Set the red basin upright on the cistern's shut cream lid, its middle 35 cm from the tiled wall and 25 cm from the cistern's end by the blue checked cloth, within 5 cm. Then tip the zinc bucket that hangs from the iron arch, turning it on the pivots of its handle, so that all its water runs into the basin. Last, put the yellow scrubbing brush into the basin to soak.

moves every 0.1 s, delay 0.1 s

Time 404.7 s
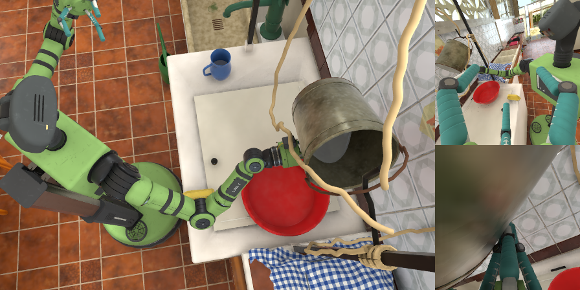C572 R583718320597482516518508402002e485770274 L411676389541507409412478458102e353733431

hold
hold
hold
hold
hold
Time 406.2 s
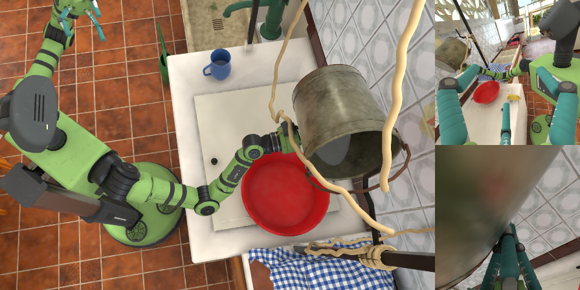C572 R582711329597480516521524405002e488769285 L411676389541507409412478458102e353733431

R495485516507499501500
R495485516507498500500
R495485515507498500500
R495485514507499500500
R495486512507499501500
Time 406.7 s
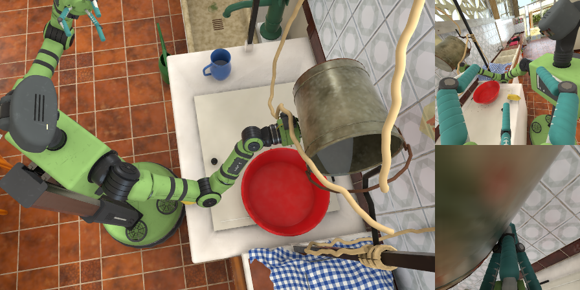C572 R581707334597480516522535409002e489768292 L411676389541507409412478458102e353733431

R495486511507499500500
R495486510507499500500
R495486509508499500500e502495513
R495486508508499500500
R496486508507499500500
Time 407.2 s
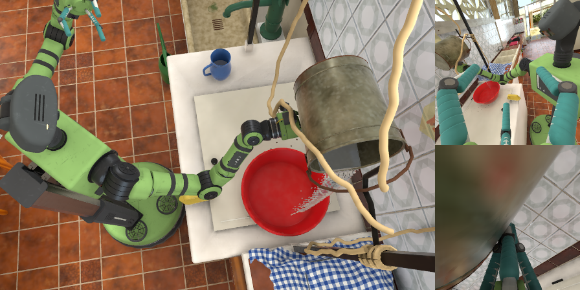C572 R580703337597480515523545414002e490767298 L411676389541507409412478458102e353733431

R496486507507499501500
R496486506507500501500
R496486506508500501500
R496486505508500500500
R496486505507500500500
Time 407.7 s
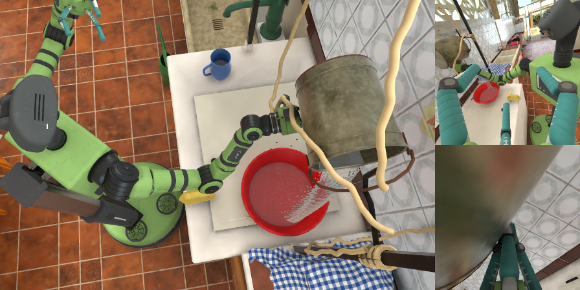C572 R580699339597480514523554419002e490765303 L411676389541507409412478458102e353733431

R497486504507500501500
R497485504507500501500
R497485503508500501500
R497484502507500501500
R497487501507500501500
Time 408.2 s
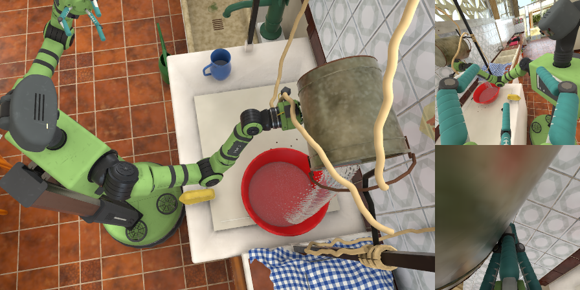C572 R580695340597480512522563425002e491763309 L411676390541507409412478458102e353733431

R497488501506500501500
R498490501505500500500
R498492500504501500500
hold
hold
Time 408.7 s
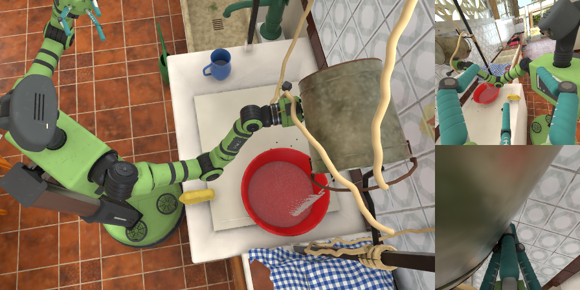C572 R579691341597480510522570432002e491761313 L411676390541507409412478458102e353733431

R498498501
hold
hold
hold
hold
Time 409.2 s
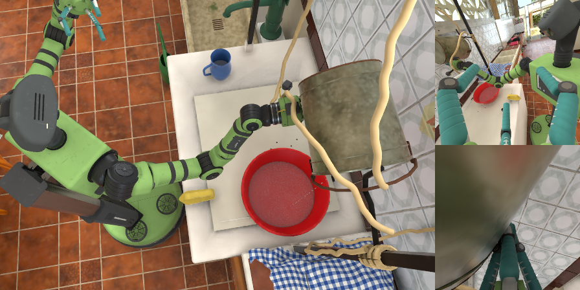C572 R579691341597480509521570432002e491761314 L411676390541507409412478458102e353733431

L498498500
Re500497496 L498495500e500495500
R498498500e499496495 L498490500e500490500
Re497495494 L498486500e500486500
Re495494495 L498482500e500483500
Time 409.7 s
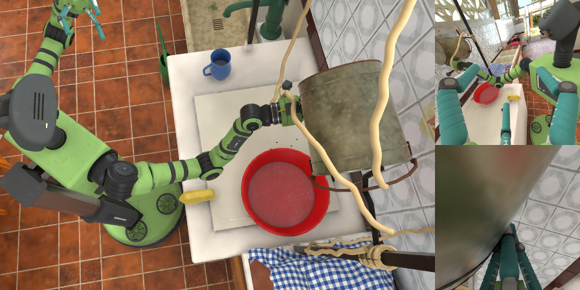C572 R579691341597480509521570432002e490760313 L411675390541507409412478458102e353732431

Re493493495 L498479501e500479500
Re492491495 L498476501e500476500
Re491490495 L497475501e499475500
Re490489495 L497474500e499474500
Re490489496 L497473500e500474500
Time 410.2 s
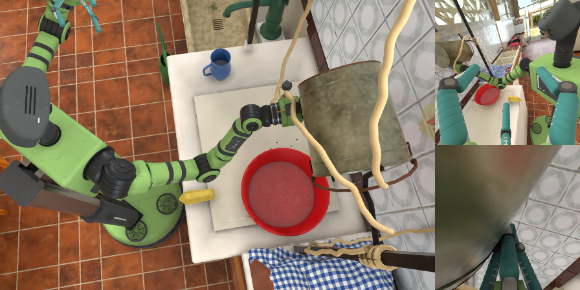C572 R579691341597479510521570432002e487758311 L411666390541507409412478458102e353723431

Re490489496 L498473500e500474500
Re491489497 L498475500e500475500
R499497501e492489497 L498477500e500477500
Re493490497 L498481500e500481500
Re494491498 L498484500e500484500
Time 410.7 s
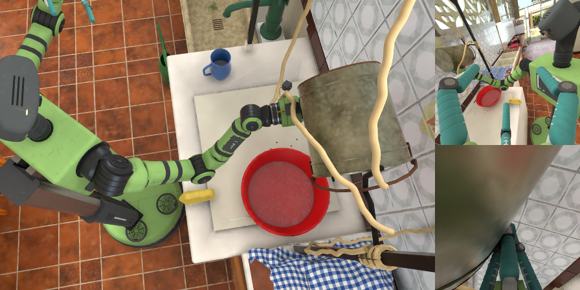C572 R579691341597480509521570432002e483754309 L411656390541507409412478458102e353713431

R498497501 L498488501e500488500
hold
L498497501
hold
hold
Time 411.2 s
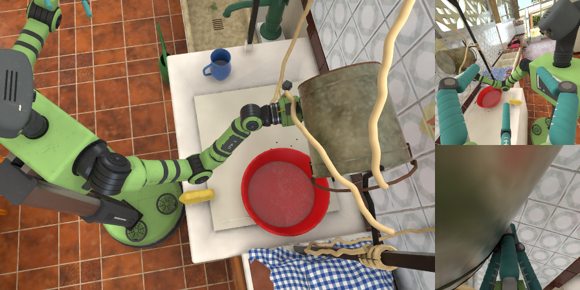C572 R579691341597480509521570432002e481752308 L411651390541507409412478458102e353708431

R499502499496500500500
R499506498493499499500
R499511497490500499500
R499513497489500498500
R499516497487500498500
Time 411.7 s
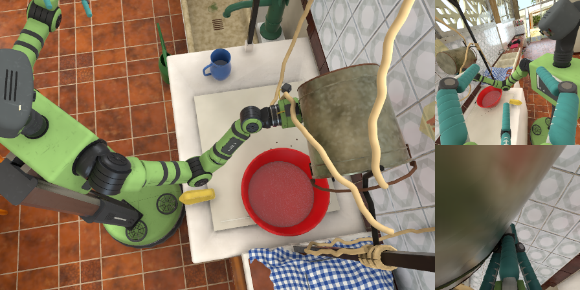C572 R579694340597479511522566428002e481753306 L411651390541507409412478458102e353708431

R499518497486500498500
R499519495485500498500
R500521493484501498500
R501522489483501498500
R502524486482502498500
